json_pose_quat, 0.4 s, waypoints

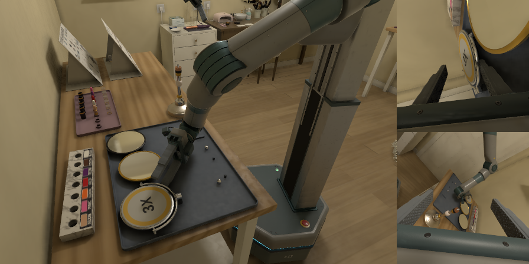R 435 -334 408, -10 94 -33, 61 32 72, 128. L 619 387 54, 48 84 -26, -13 -22 -97, 70. Base. Camera 561 920 614, -9 -81 -58, -99 11 0
{"right": {"position": [0.435, -0.334, 0.408], "rotation": [0.225, -0.239, -0.781, -0.531], "gripper": 0.128}, "left": {"position": [0.619, 0.387, 0.054], "rotation": [0.589, -0.766, 0.203, -0.157], "gripper": 0.070}, "base": [0.000, 0.000, 0.000]}

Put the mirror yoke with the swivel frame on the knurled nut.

{"right": {"rotation": [0.225, -0.240, -0.782, -0.529]}, "left": {"position": [0.624, 0.395, 0.054], "rotation": [0.586, -0.768, 0.203, -0.157]}}
